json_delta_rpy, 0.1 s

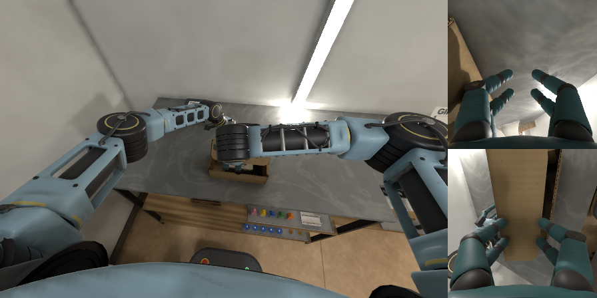R 439 12 184, 52 -1 -85, -85 3 -52, 48, tips 19 -32 131, 19 32 131, -19 32 131, -19 -32 131. L 644 27 44, 27 -41 -87, 96 9 25, 28, tips 19 22 131, 19 -22 131, -19 -22 131, -19 23 131. Base. Head 7 53. Camera 128 9 613, 60 7 -80, 12 -99 0

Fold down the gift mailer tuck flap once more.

{"right": {"position": {"x": 2.8, "y": -0.3, "z": -6.1}, "rotation": {"roll": 0.1, "pitch": -0.8, "yaw": 0.0}, "grip": 0.45}, "left": {"position": {"x": -0.6, "y": 0.0, "z": 0.4}}}
